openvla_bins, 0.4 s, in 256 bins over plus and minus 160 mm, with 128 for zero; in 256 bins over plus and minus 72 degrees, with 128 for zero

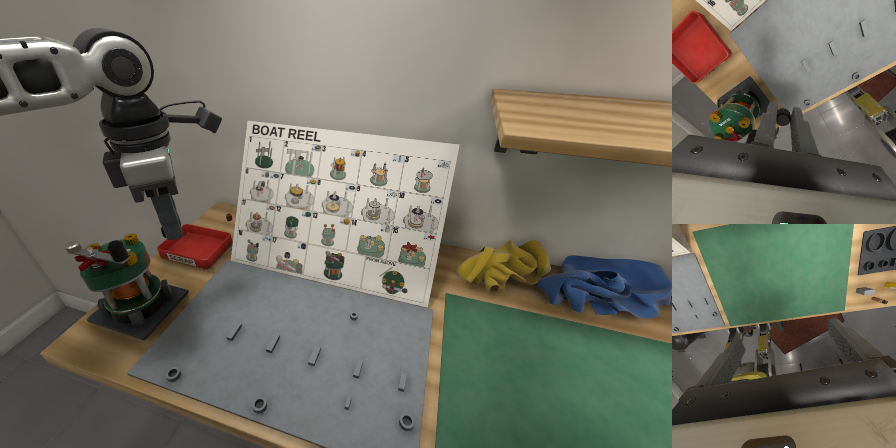R 396 4 198, 0 81 58, 97 13 -18, 110. L -232 2 464, 0 81 58, 44 52 -73, 19. Base. Head 13 36. Camera 480, 0 -81 -58

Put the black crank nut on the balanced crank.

128 128 128 128 128 128 255 53 123 134 128 110 115 0 128 128 128 128 128
